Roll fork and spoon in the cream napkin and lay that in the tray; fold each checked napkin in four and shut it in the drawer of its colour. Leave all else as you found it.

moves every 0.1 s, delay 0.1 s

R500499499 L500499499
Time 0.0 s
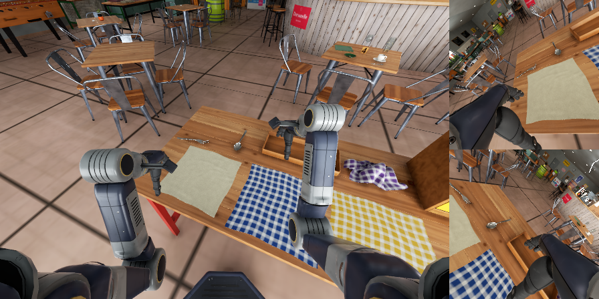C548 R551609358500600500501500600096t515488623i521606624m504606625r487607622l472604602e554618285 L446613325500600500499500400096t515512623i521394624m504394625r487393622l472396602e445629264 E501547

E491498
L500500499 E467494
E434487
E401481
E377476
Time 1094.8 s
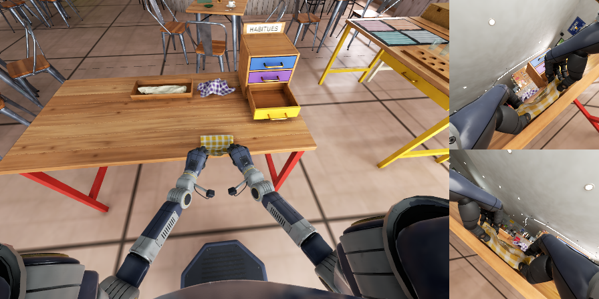C555 R502656358466564569472423558000t515544622i517558626m504555625r487549621l473551610e570627245 L475656355520565573482576438000t517457622i516442626m504445625r488451622l473449610e431629231 E494554

R500499499
hold
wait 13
R500495497 L500495497
R500490494 L500490495
R501486492 L500486493
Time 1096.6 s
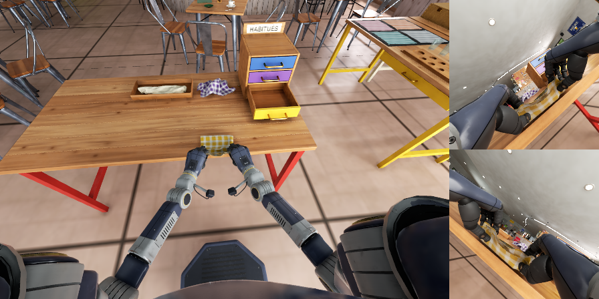C555 R502654357466564569471423558000t515544622i517558626m504555625r487549621l473551610e570627244 L475654354520565573482576438000t517457622i516442626m504445625r488451622l473449610e431628230 E494554

R501484491 L501484491
R501482491499500500500 L500482491499500500500
R500481491 L500482492
R500481492 L501481494
R501482494 L501481495
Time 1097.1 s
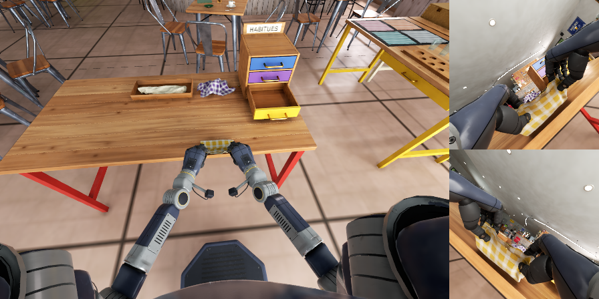C555 R503645353466565568472424558000t515544622i517558626m504555625r487549621l473551610e569626238 L476645351520566573482575437000t517457622i516442626m504445625r488451622l473449610e433628225 E494554

R501482495499500499500 L501481495499500500500
R500482496 L501481496
R500480497 L500479497
R500479496 L499478497
R500477496 L500477497
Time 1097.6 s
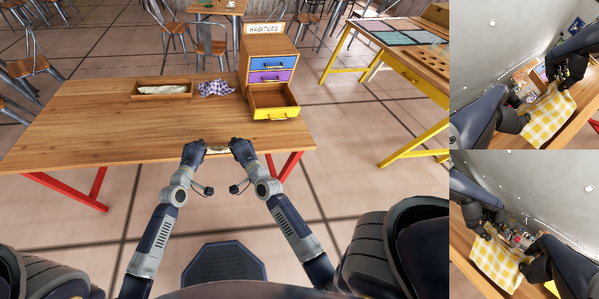C555 R503635351467566567471425559000t515544622i517558626m504555625r487549621l473551610e563627233 L476634349520566572482575436000t517457622i516442626m504445625r488451622l473449610e441628221 E494554

R500476497 L500476497499500500500
R500475498499500500500 L499475498
R500475498 L500475498
R500475498 L500476498
R500476498 L499477498
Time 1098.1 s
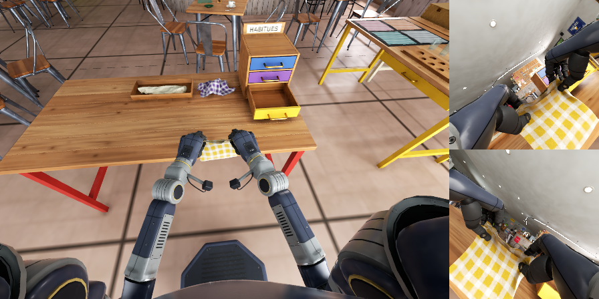C555 R503622351467567567471425560000t515544622i517558626m504555625r487549621l473551610e558628232 L476621348520567571482574435000t517457622i516442626m504445625r488451622l473449610e444628222 E494554

R500477499 L499477499
R500476501 L500476501
R500475503 L499475504
R500475505 L499474506
R499475507 L500475507
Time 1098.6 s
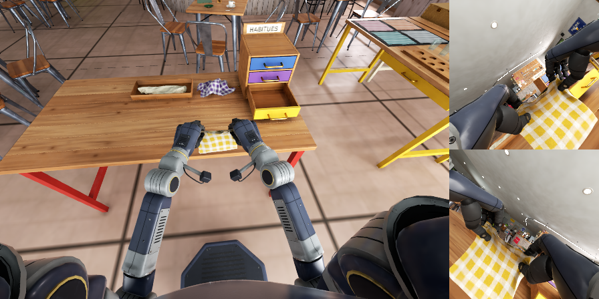C555 R503609352467567567471425560000t515544622i517558626m504555625r487549621l473551610e553629238 L476609350520567571482574435000t517457622i516442626m504445625r488451622l473449610e443630230 E494554

R499474508 L500475508
R500476508 L499476508
R500478508 L499478507
R499482507 L499482506
R500485505 L499485505
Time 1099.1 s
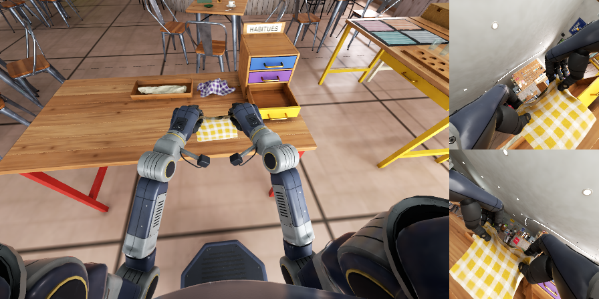C555 R503597357467567567471425560000t515544622i517558626m504555625r487549621l473551610e546630249 L476597354520567571482574435000t517457622i516442626m504445625r488451622l473449610e442630243 E494554

R500490503 L500490503
hold
hold
hold
L499499499
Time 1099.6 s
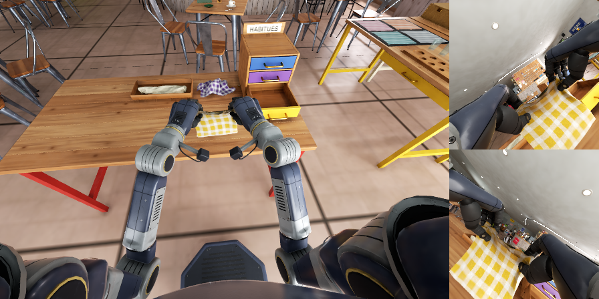C555 R503594358467567567471425560000t515544622i517558626m504555625r487549621l473551610e545630252 L476594355520567571482574435000t517457622i516442626m504445625r488451622l473449610e442629245 E494554

hold
hold
L500499499
hold
B501499500
B504493500
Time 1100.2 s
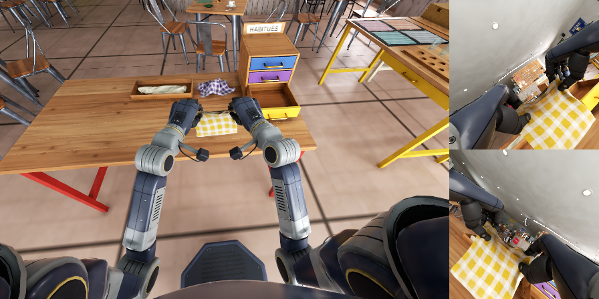C555 R503595358467567567471425560000t515544622i517558626m504555625r487549621l473551610e545630252 L475594355520567571482574435000t517457622i516442626m504445625r488451622l473449610e442629246 E494554

R501499499 B510485500
B516476500
B520468499
B524461499
B529455499
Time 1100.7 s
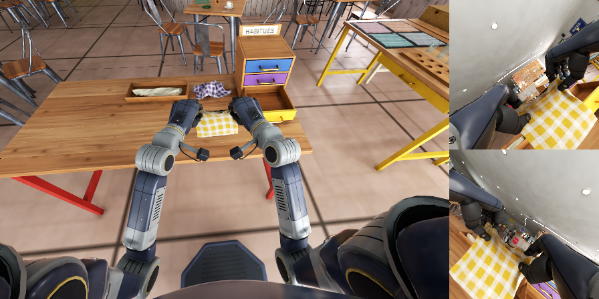C555 R503594358467567567471425560000t515544622i517558626m504555625r487549621l473551610e548630254 L476594356520567571482574435000t517457622i516442626m504445625r488451622l473449610e444629248 E494554

B532450499
B534447499
B535444499
B536443498
B537443498
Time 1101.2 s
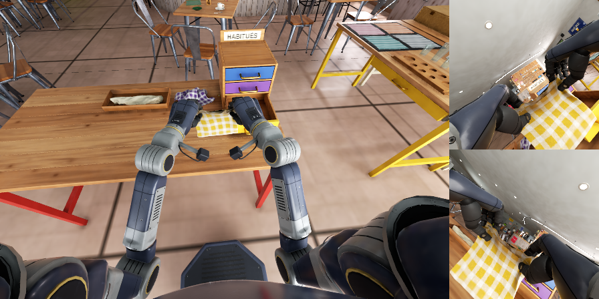C555 R503594358467567567471425560000t515544622i517558626m504555625r487549621l473551610e548630254 L475594355520567571482574435000t517457622i516442626m504445625r488451622l473449610e445629248 E494554

B536444499
B534446499
B531450499
B528456499
B525462499
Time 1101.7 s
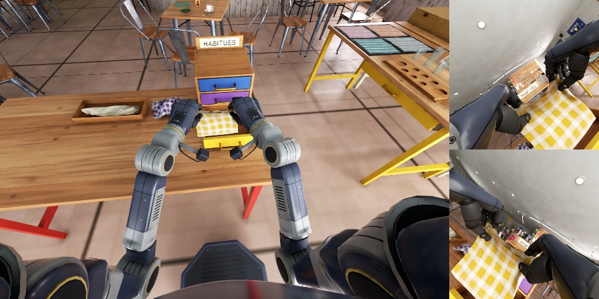C555 R502594357467567567471425560000t515544622i517558626m504555625r487549621l473551610e546630253 L475594355520567571482574435000t517457622i516442626m504445625r488451622l473449610e443629246 E494554

L497499498500500500500 B520469499
B515476500
B510484500
hold
R498499498500500499500
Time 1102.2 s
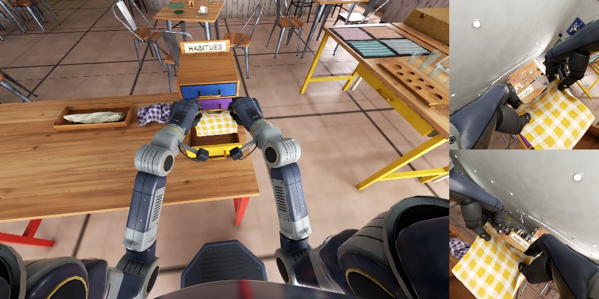C555 R502594357466567567471425560000t515544622i517558626m504555625r487549621l473551610e544630251 L475594355520567571482574435000t517457622i516442626m504445625r488451622l473449610e441629245 E494554

hold
hold
hold
hold
hold
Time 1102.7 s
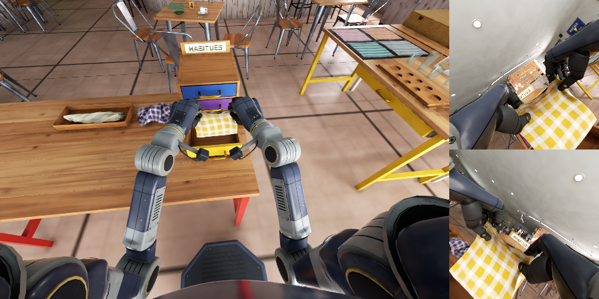C555 R503595358467567567470426560000t515544622i517558626m504555625r487549621l473551610e545630252 L475594355520567571482574435000t517457622i516442626m504445625r488451622l473449610e442629246 E494554

L500499498
hold
hold
hold
hold
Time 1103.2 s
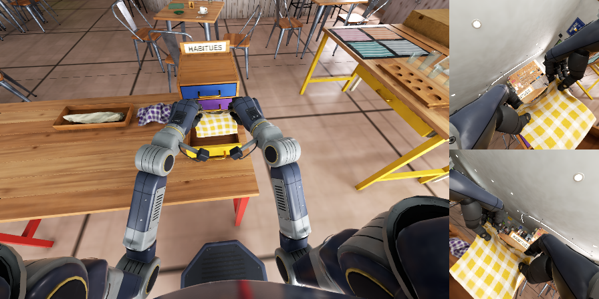C555 R503594358467567567470426560000t515544622i517558626m504555625r487549621l473551610e545630252 L475594355520567571482574435000t517457622i516442626m504445625r488451622l473449610e442629246 E494554

hold
hold
hold
hold
R499501504 L498501504
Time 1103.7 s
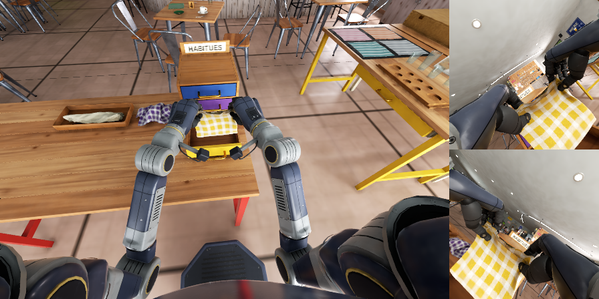C555 R503594358467567567470426560000t515544622i517558626m504555625r487549621l473551610e545630252 L475594355520567571482574435000t517457622i516442626m504445625r488451622l473449610e442629246 E494554

R497503510 L497503510
R495504515 L495505514500499500500
R495505517500499500500 L494506516
R495506518 L494506517
R495506518 L494507518
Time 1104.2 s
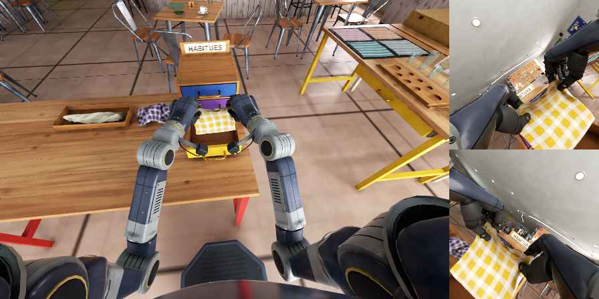C555 R500597365467567566470426560000t515544622i517558626m504555625r487549621l473551610e542629258 L473597362520567571482574435000t517457622i516442626m504445625r488451622l473449610e441629250 E494554

R495506519 L494508518501499500500
R495507519 L495508518
R497508517500499500500 L496508517
R498508516 L497508515
R499509514501500500500 L498509513
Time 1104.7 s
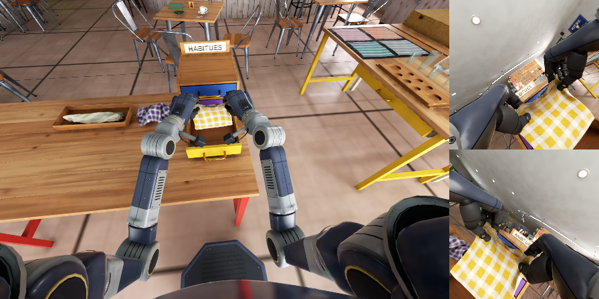C555 R498601375466567566469426560000t515544622i517558626m504555625r487549621l473551610e540628264 L471602372519567572483574435000t517457622i516442626m504445625r488451622l473449610e440628255 E494554

R499510513 L498511512
R499512512501500501500 L498513512501499500500
R499513511502500501500 L498513512502499500500
R500514510 L499513511502500499500
R500514509501500501500 L499513509502500499500
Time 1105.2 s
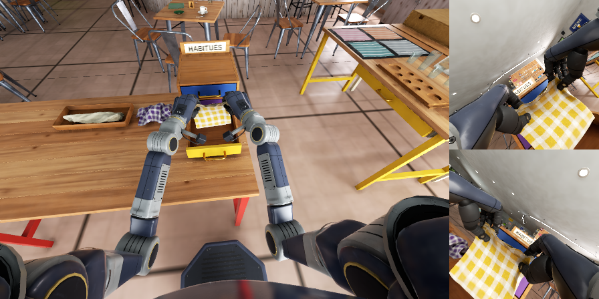C555 R497608383465566567470425558000t515544622i517558626m504555625r487549621l473551610e540627266 L470608380519566573483575436000t517457622i516442626m504445625r488451622l473449610e439627257 E494554

R500512509501500501500 L499512508
R500511508 L499511508501500500500
R500509507501500500500 L499509508
R500508507 L499508507
R499507507 L499507507
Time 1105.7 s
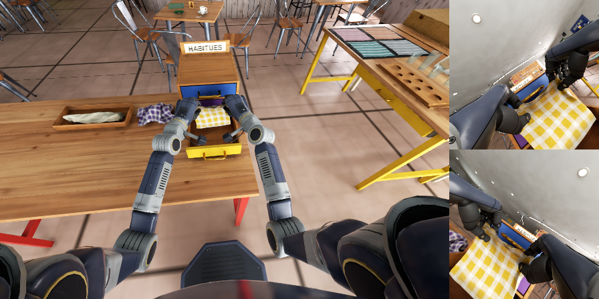C555 R496614388465564568470423557000t515544622i517558626m504555625r487549621l473551610e540627268 L469615385519564574484577438000t517457622i516442626m504445625r488451622l473449610e438626259 E494554

R499506506 L499507506
R500506504 L499506504
R500506502 L499505502
R500505500 L500505501
R500505499 L500505499
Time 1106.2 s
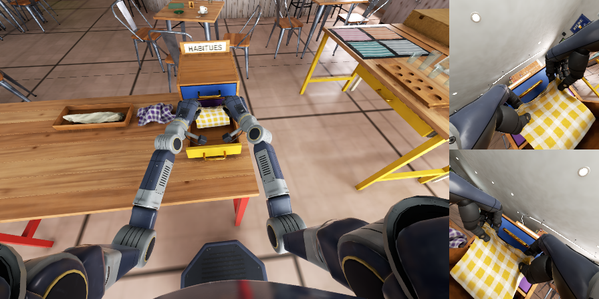C555 R496618391465564568470423557000t515544622i517558626m504555625r487549621l473551610e541626270 L469619388519564574484577438000t517457622i516442626m504445625r488451622l473449610e436626261 E494554

R500505498 L500505498
R500505498 L500505498
R501506498 L501506498
R501506497 L501507497499500500500
R501506496499500499500 L501507496
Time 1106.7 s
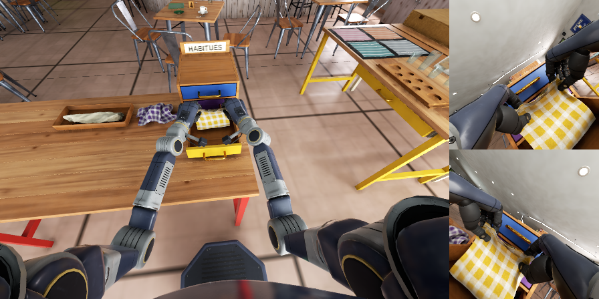C555 R496622391465564568470423557000t515544622i517558626m504555625r487549621l473551610e542627268 L469622388519564574484576438000t517457622i516442626m504445625r488451622l473449610e436626260 E494554

R500507495498500499500 L500506495499500501500
R500507495498500499500 L500507495498500501500
R501507495498500499500 L500507495498500500500
R501507495498500499500 L500507495498500500500
R501507495498500499500 L500507495498500501500
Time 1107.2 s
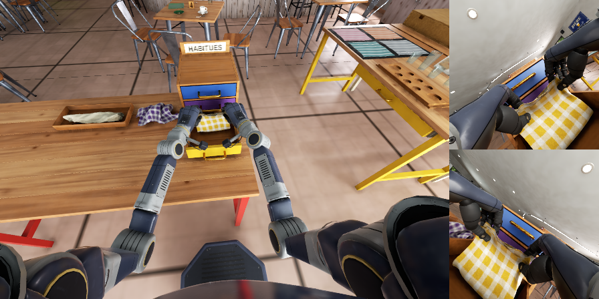C555 R496626388466567566469426560000t515544622i517558626m504555625r487549621l473551610e542627267 L469626386519567572483574435000t517457622i516442626m504445625r488451622l473449610e436627258 E494554

R501507495498500499500 L500507495497500501500
R501507495498500499500 L501507495497500501500
R500506496498500499500 L501506496498500501500
R500505496 L500505497
R500503497499500500500 L500502498499500500500
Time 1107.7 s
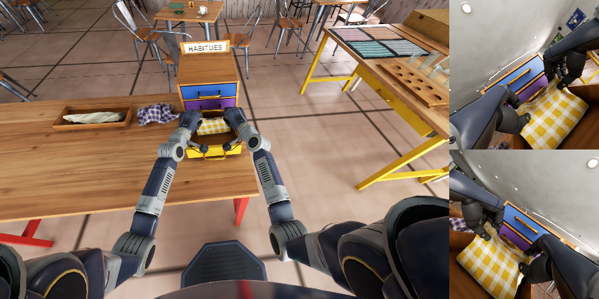C555 R496630386467570563468429562000t515544622i517558626m504555625r487549621l473551610e542628265 L469630384518570569482571432000t517457622i516442626m504445625r488451622l473449610e437627256 E494554

L500500498
hold
hold
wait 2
R501498499
hold
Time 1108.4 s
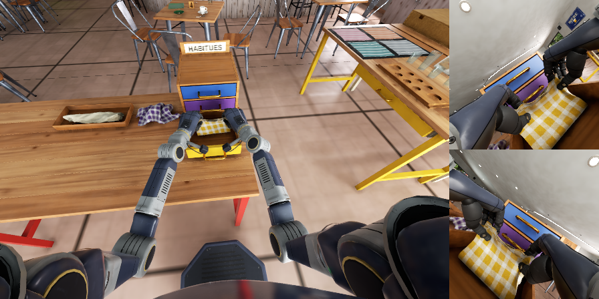C555 R496631386467571563468429563000t515544622i517558626m504555625r487549621l473551610e542628265 L469631383518571568482571432000t517457622i516442626m504445625r488451622l473449610e437627256 E494554

hold
R501499499
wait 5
R501501497499500499500 L500501497499500501500
R501503494497500498500 L501503495497500501500
R501504493496500498500 L501504493496500501500
